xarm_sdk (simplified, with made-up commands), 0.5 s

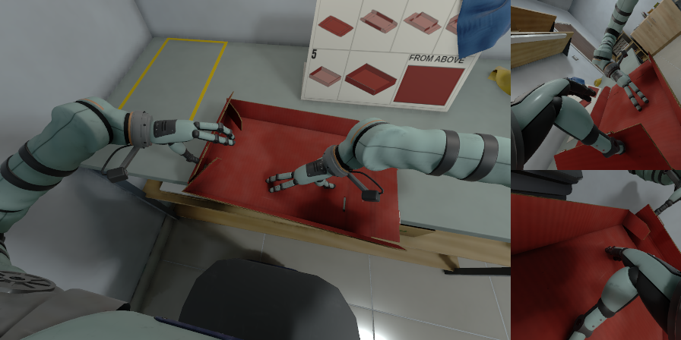R 394 -38 775, 1 0 -100, -18 98 0, 81, tips 11 -32 88, 23 117 86, -4 124 89. L 393 168 901, 17 -48 -86, -29 81 -51, 81, tips 16 8 103, 18 -90 104, 3 -89 106. Base. Head 12 48. Camera 194 17 1237, 44 14 -89, 20 -98 -5
right.set_servo_cartesian([393.9, -37.9, 775.4, -179.8, 0.7, -169.5])
right.set_gripper_position(850)
right.move_thumb(11.2, -31.7, 88.5)
right.move_index(22.7, 117.1, 85.7)
right.move_middle(-4.2, 124.5, 89.0)
left.set_servo_cartesian([392.7, 167.7, 900.8, -149.5, -0.1, -160.4])
left.set_gripper_position(850)
left.move_thumb(15.7, 8.2, 102.5)
left.move_index(18.0, -89.6, 104.1)
left.move_middle(3.2, -89.3, 105.6)
base.move(0.0, 0.0, 0.0)
head.move(11.9, 48.0)

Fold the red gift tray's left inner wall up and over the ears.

right.set_servo_cartesian([394.7, -38.5, 766.7, -179.1, 0.0, -170.4])
right.set_gripper_position(847)
right.move_thumb(12.3, -30.9, 89.2)
right.move_index(22.7, 117.2, 85.9)
right.move_middle(-8.4, 110.0, 99.5)
left.set_servo_cartesian([411.6, 154.0, 888.7, -149.1, -0.1, -160.3])
left.set_gripper_position(758)
left.move_thumb(11.1, 5.2, 103.2)
left.move_index(18.4, -90.2, 103.5)
left.move_middle(3.2, -89.2, 105.6)
base.move(0.1, 0.0, 0.0)
head.move(11.7, 48.0)
